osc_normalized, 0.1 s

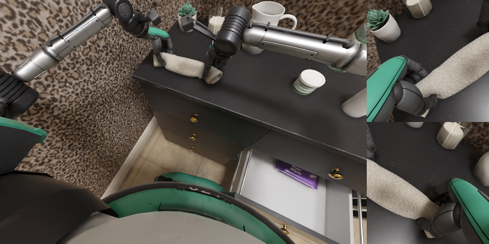R 526 45 873, -11 22 -97, 99 -8 -13, 21, tips 15 28 125, 21 64 125, 4 65 126, -12 65 122, -27 65 109. L 557 207 872, -18 -15 -97, -93 34 12, 20, tips 15 -30 124, 21 -65 125, 4 -65 125, -12 -65 122, -27 -66 109. Base. Head 14 55. Camera 131 18 1250, 43 14 -89, 24 -97 -4

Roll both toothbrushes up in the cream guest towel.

[0.000, 0.005, -0.007, -0.002, -0.013, 0.002, 0.39, 0.003, 0.028, 0.000, 0.000, -0.014, 0.000, 0.000, -0.022, 0.001, 0.002, -0.024, 0.000, 0.001, -0.025, 0.000, 0.003, 0.001, -0.006, -0.004, -0.016, 0.001, 0.32, 0.001, -0.008, 0.005, 0.000, 0.013, 0.001, 0.000, 0.023, 0.001, 0.000, 0.014, 0.000, -0.004, 0.007, -0.002, 0.000, 0.000, 0.000, 0.000, 0.000]
